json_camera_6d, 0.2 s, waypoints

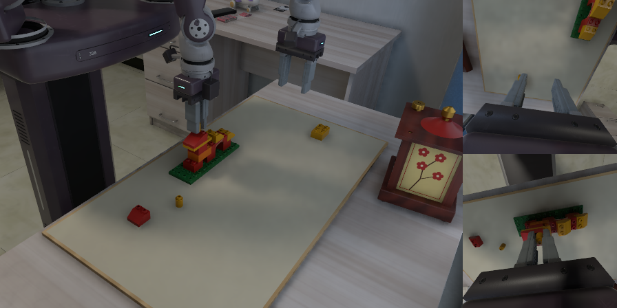R -76 -65 914, -5 82 57, 57 -45 69, 15. L 147 -165 974, -5 82 57, -82 -36 45, 49. Base. Camera 583, 5 -82 -57
{"right": {"position": [-0.076, -0.065, 0.914], "rotation": [-0.823, -0.357, 0.442, 0.566, -0.446, 0.694], "gripper": 0.015}, "left": {"position": [0.147, -0.165, 0.974], "rotation": [-0.572, 0.440, -0.693, -0.819, -0.360, 0.447], "gripper": 0.049}, "base": [0.000, 0.000, 0.000]}

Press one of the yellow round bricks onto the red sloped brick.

{"right": {"position": [-0.073, -0.063, 0.916], "rotation": [-0.822, -0.359, 0.443, 0.568, -0.445, 0.692], "gripper": 0.000}, "left": {"position": [0.148, -0.165, 0.974], "rotation": [-0.572, 0.440, -0.693, -0.819, -0.361, 0.447], "gripper": 0.049}, "base": [0.000, 0.000, 0.000]}
